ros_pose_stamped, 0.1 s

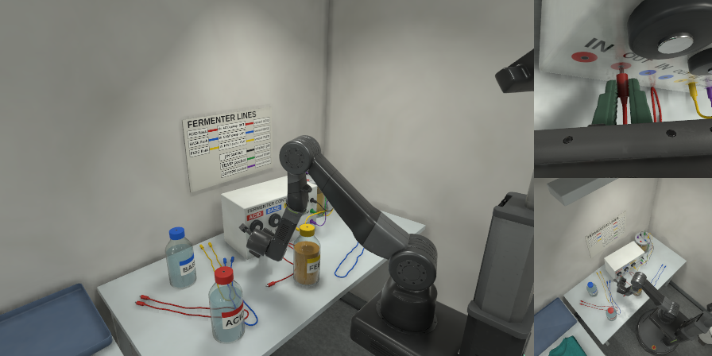R 647 34 832, 58 -61 -54, -9 -71 70, 12. Base. Camera -233 806 1537, 70 -63 -33, -68 -73 -3
pose: {position: {x: 0.6468, y: 0.0340, z: 0.8321}, orientation: {x: 0.874, y: 0.075, z: 0.298, w: 0.376}}
gripper: {position: 0.0123}
base: {forward: 0.0000, left: 0.0000, turn_left: 0.000}

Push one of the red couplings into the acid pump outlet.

pose: {position: {x: 0.6486, y: 0.0335, z: 0.8314}, orientation: {x: 0.874, y: 0.075, z: 0.298, w: 0.376}}
gripper: {position: 0.0002}
base: {forward: -0.0001, left: 0.0000, turn_left: 0.000}
